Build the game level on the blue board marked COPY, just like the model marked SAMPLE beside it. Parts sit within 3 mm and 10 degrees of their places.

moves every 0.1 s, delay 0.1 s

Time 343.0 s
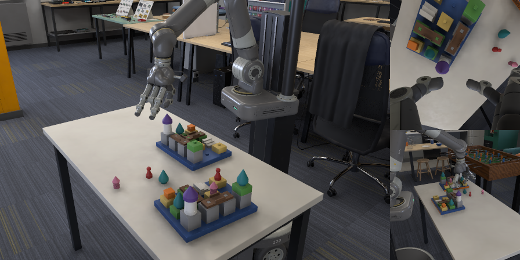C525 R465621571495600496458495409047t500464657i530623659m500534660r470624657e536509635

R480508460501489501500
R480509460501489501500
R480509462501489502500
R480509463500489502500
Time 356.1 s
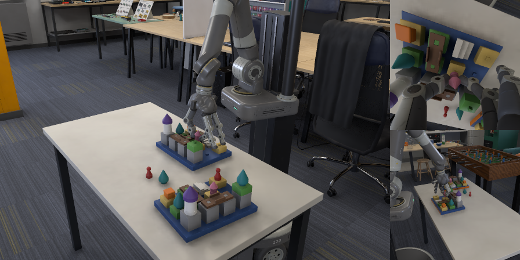C525 R502646564488599493579505438017t500477674i530600674m500518677r470602674e540508634

hold
Rt500505499r500503498
R500500500499499500500
R500501500498499498500
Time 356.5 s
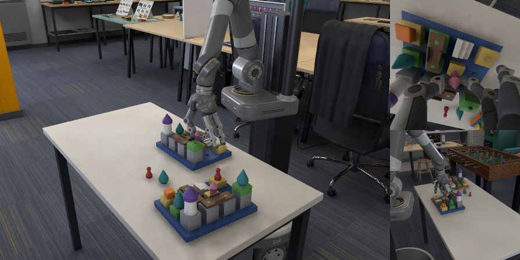C525 R502646564488599493579505439017t500478675i530600674m500518677r470606672e540508634

R499502501498498496500
R498503500498498495500
R499503500498498495500
R500502500498497496500
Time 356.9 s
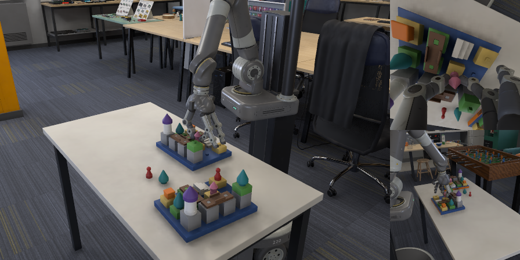C525 R502647564494599490581498441017t500478675i530600674m500518677r470605672e538509634

R500502500498498497500
hold
hold
hold
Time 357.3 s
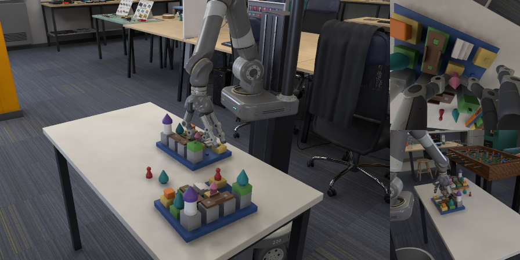C525 R502648564498599488582494443017t500478675i530600674m500518677r470605672e535509635

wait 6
R499500501
R499500501501500500500
R500501501
R500502500
R500502500
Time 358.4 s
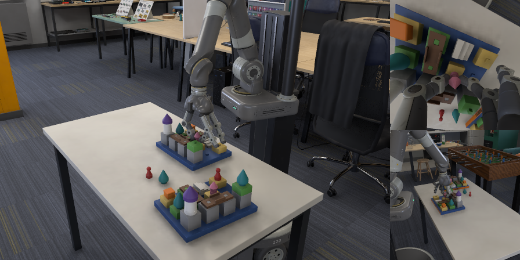C525 R502648564498599489582495443017t500478675i530600674m500518677r470605672e535509635

R500502500
R500503500
R500500500
hold
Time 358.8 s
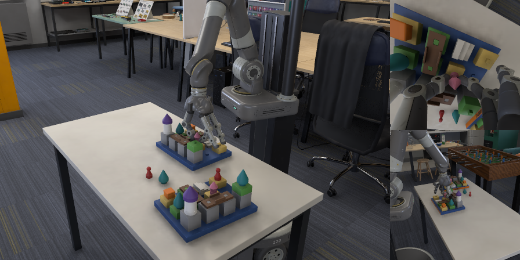C525 R502649564498599489582495443016t500478675i530600674m500517677r470605672e534510635

hold
hold
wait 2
R500500500500499500500
R500500500500498500500
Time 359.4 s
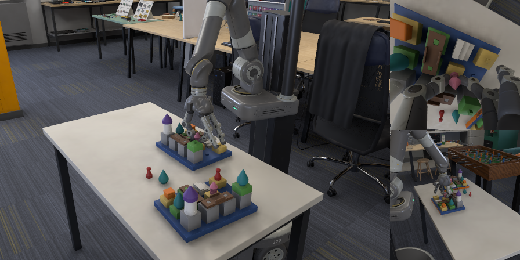C525 R502648564498599489582495443016t500478675i530600674m500518677r470605672e535509635

R501500500500496500500
R501500500500495500500
R500500500500496500500t500506498m500492498
hold
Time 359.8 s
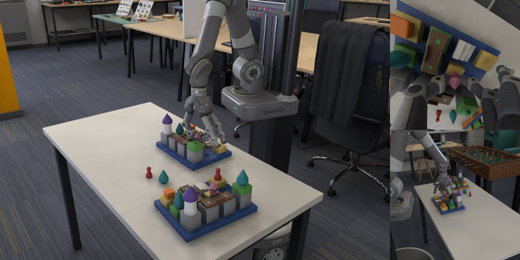C525 R502648564499599489585495448016t500478675i530600674m500518677r470605672e534510635

R500501500
hold
hold
R500500500
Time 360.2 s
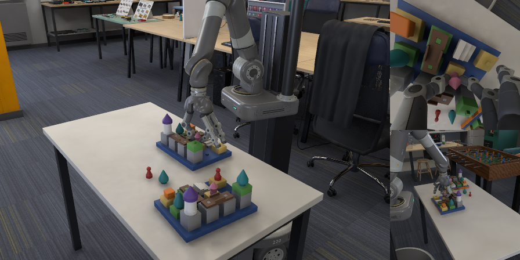C525 R502649564499599489586495449016t500478675i530600674m500518677r470605672e534510635

hold
hold
R500500500500499500500
R500500500500496500500
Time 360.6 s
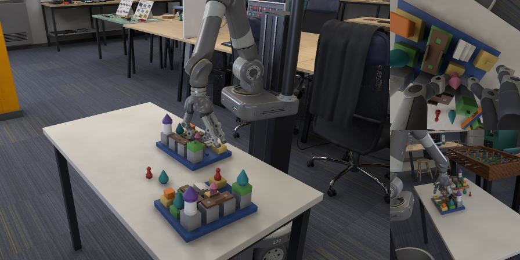C525 R502648564499599489586495449016t500478675i530600674m500518677r470605672e534510635

R500500500500494500500
R499500500500494500500
R499501500500494500500
R500501500500493500500
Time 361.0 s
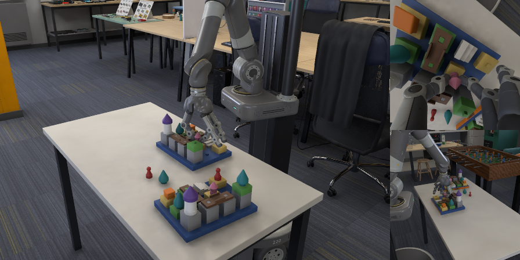C525 R502648564500599489590495456016t500478675i530600674m500518677r470605672e533510635

R500500500500494500500
hold
R500501500500499500500
hold
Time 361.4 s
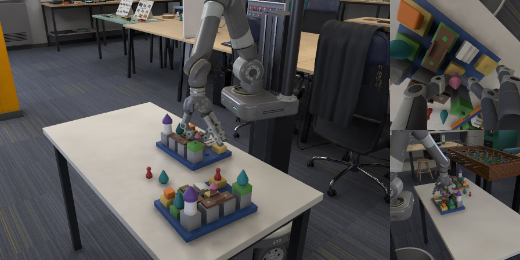C525 R502649564501599489592495462016t500478675i530600674m500518677r470605672e532510636

R500500500
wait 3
Rt500503499m500494498r500502499
Rt500501500m500499500r500501500
Rt500499500m500501500
Rt500498500m500502500r500499501
Rt500497500m500502500
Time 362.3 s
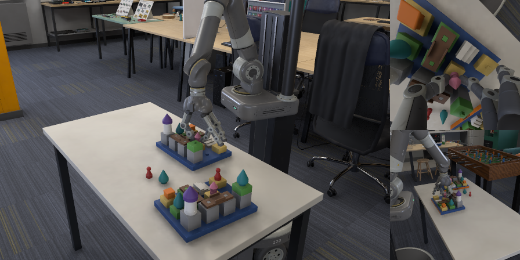C525 R502648564501599489593495463018t500477675i530600674m500519678r470606672e532510636

Rm500502500
hold
Ri500512493m500503500r500510493
Ri500514491r500514490
Ri500512492r500513490
Rt500499501i500509493m500501500r500508493
